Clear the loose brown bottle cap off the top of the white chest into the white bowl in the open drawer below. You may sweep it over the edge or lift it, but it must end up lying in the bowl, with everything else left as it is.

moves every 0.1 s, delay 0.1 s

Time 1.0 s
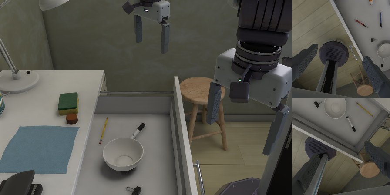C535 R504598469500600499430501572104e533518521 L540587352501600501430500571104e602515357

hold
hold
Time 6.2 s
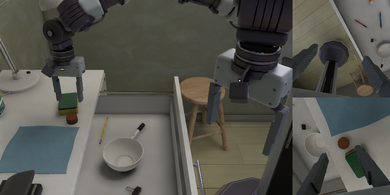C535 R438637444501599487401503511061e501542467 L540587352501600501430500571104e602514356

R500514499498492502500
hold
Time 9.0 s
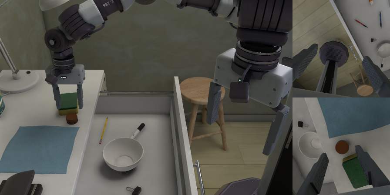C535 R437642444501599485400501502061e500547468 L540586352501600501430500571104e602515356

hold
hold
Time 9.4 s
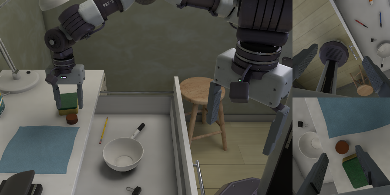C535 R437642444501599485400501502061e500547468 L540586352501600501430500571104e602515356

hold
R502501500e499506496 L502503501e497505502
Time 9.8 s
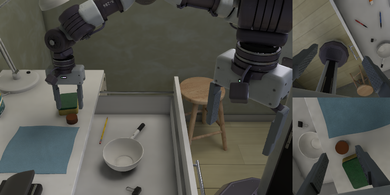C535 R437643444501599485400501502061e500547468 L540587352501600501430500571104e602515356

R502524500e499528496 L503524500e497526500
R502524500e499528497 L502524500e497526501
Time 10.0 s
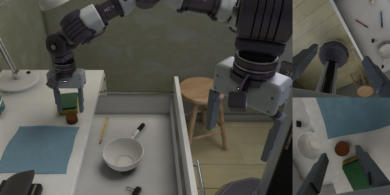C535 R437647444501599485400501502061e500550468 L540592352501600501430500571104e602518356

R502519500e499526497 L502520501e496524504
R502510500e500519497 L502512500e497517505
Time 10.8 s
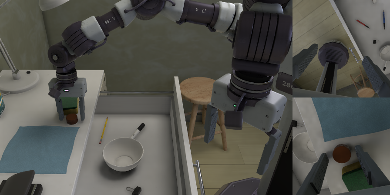C535 R437654444501599485400501502061e500559468 L540599352501600501430500571104e602527356

R502499501
hold
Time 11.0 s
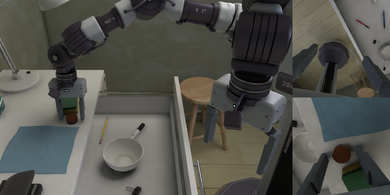C535 R437654444501599485400501502061e500559468 L540599352501600501430500571104e602527356

hold
hold
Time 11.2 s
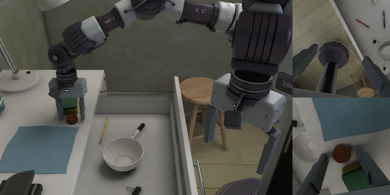C535 R437654444501599485400501502061e500559468 L540599352501600501430500571104e602527356

hold
hold
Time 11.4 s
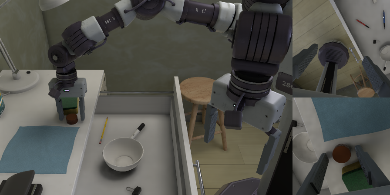C535 R437654444501599485400501502061e500559468 L540599352501600501430500571104e602527356

hold
hold
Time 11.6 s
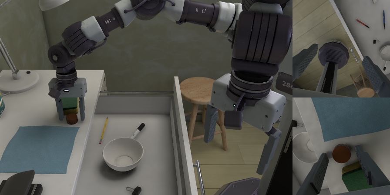C535 R437654444501599485400501502061e500559468 L540599352501600501430500571104e602527356

hold
R502499500500500500460
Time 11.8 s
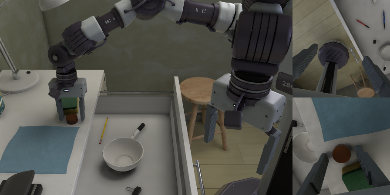C535 R437654444501599485400501502061e500559468 L540599352501600501430500571104e602527356

R502498500500500500460
R502498500500500500460
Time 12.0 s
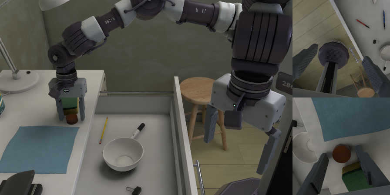C535 R437654444501599485400501502057e500559468 L540599352501600501430500571104e602527356

R502498500500500501460
R502499500500500501460
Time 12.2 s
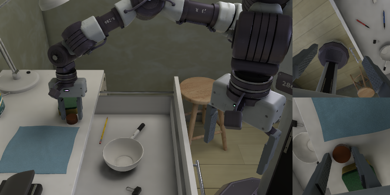C535 R437654444501599485400501502041e500559468 L540599352501600501430500571104e602527356

R502499500500500500463
hold
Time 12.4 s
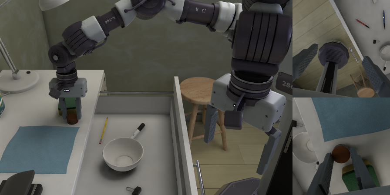C535 R437654444500599485400501501037e500559469 L540599352501600501430500571104e602527356

hold
hold
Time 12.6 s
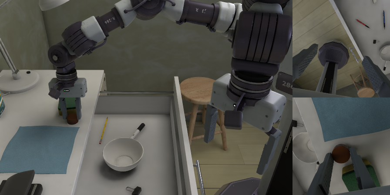C535 R437654444501599485400501501036e500559468 L540599352501600501430500571104e602527356

hold
hold
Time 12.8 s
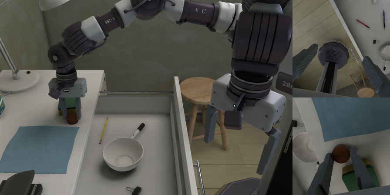C535 R437654444501599485400501501036e500559468 L540599352501600501430500571104e602527356

hold
hold
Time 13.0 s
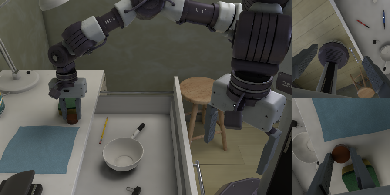C535 R437654444501599485400501501036e500559468 L540599352501600501430500571104e602527356

R502498500
hold
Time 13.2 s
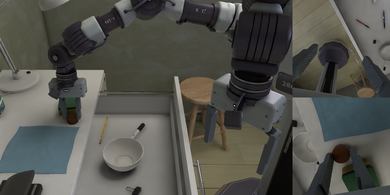C535 R437654444501599485400501501036e500559468 L540599352501600501430500571104e602527356

hold
hold
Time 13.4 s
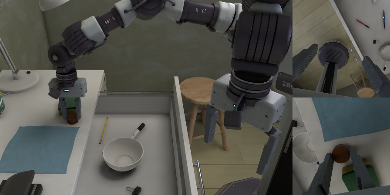C535 R437654444501599485400501501036e500559468 L540599352501600501430500571104e602527356

hold
hold
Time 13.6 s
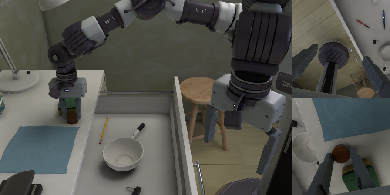C535 R437654444501599485400501501036e500559468 L540599352501600501430500571104e602527356

hold
hold
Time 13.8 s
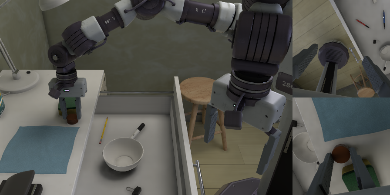C535 R437654444501599485400501501036e500559468 L540599352501600501430500571104e602527356

R502489500
R502479500
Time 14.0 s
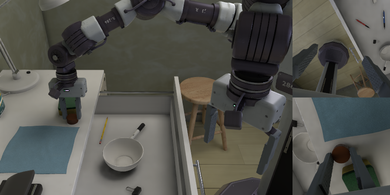C535 R437654444501599485400501501036e500559468 L540599352501600501430500571104e602527356

R502468500
R503466500
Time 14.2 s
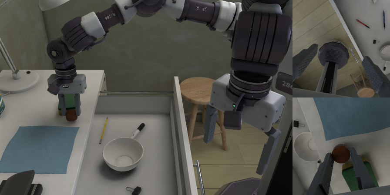C535 R437649444501599485400501502036e501557468 L540599352501600501430500571104e602527356

R502475500
hold
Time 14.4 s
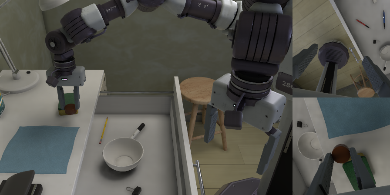C535 R437642444501599485400501501036e502553468 L540599352501600501430500571104e602527356

hold
hold
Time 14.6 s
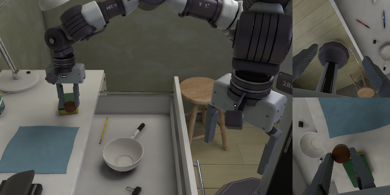C535 R437641444501599485400501501036e502552468 L540599352501600501430500571104e602527356

hold
hold
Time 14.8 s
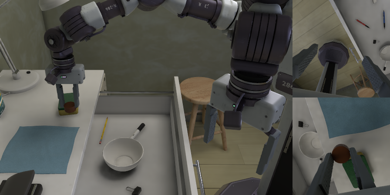C535 R437642444501599485400501501036e502552468 L540599352501600501430500571104e602527356

hold
hold
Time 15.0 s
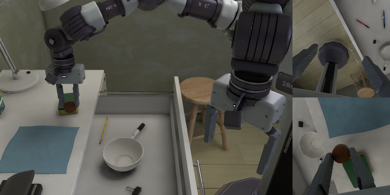C535 R437641444501599485400501501036e502552468 L540599352501600501430500571104e602527356

hold
hold
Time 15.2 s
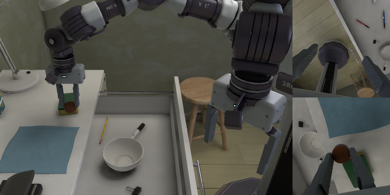C535 R437641444501599485400501501036e502552468 L540599352501600501430500571104e602527356

hold
hold
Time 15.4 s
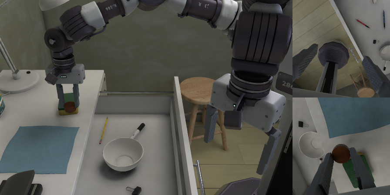C535 R437641444501599485400501501036e502552468 L540599352501600501430500571104e602527356

hold
hold
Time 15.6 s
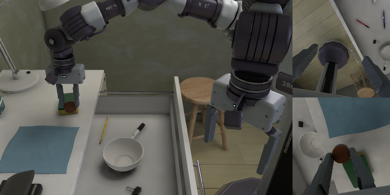C535 R437641444501599485400501501036e502552468 L540599352501600501430500571104e602527356

hold
hold
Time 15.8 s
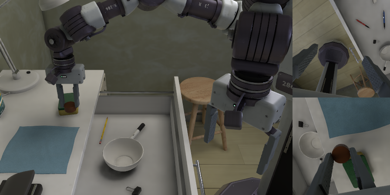C535 R437641444501599485400501501036e502552468 L540599352501600501430500571104e602527356

hold
hold
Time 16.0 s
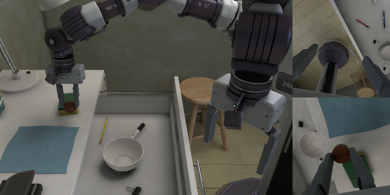C535 R437641444501599485400501501036e502552468 L540599352501600501430500571104e602527356

hold
hold
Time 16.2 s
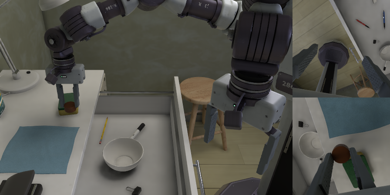C535 R437641444501599485400501501036e502552468 L540599352501600501430500571104e602527356

hold
hold
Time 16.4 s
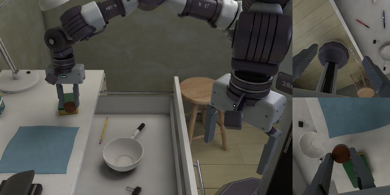C535 R437641444501599485400501501036e502552468 L540599352501600501430500571104e602527356

hold
hold
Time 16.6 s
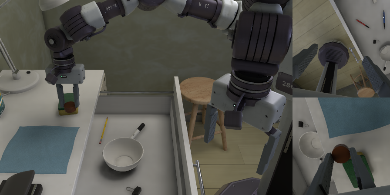C535 R437641444501599485400501501036e502552468 L540599352501600501430500571104e602527356

hold
R515498500
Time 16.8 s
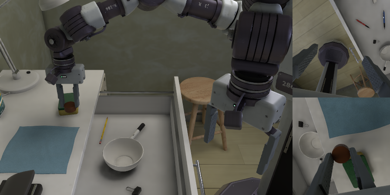C535 R437641444501599485400501501036e502552468 L540599352501600501430500571104e602527356

R530499500
R544499500
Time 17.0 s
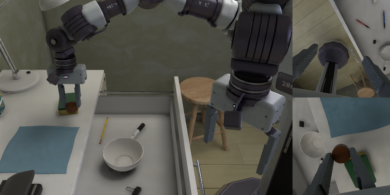C535 R440642444501599485400501502036e503550469 L540599352501600501430500571104e602527356

R550501500
R553507499
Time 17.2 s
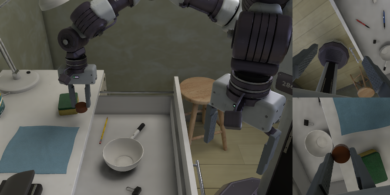C535 R449642444500599485400500502036e505545476 L540599352501600501430500571104e602527356

R551515499
R548524499
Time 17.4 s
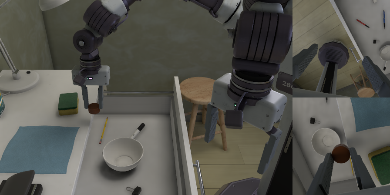C535 R459644444500599485400500502036e507541483 L541598352501600501430500571104e602527356

R542530500
R534538500
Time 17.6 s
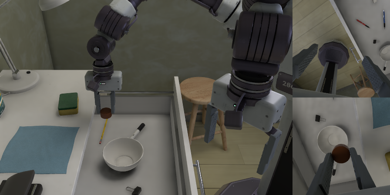C535 R468649443500599485400501501036e508542488 L540599352501600501430500571104e602527356

R526543499
R518548499
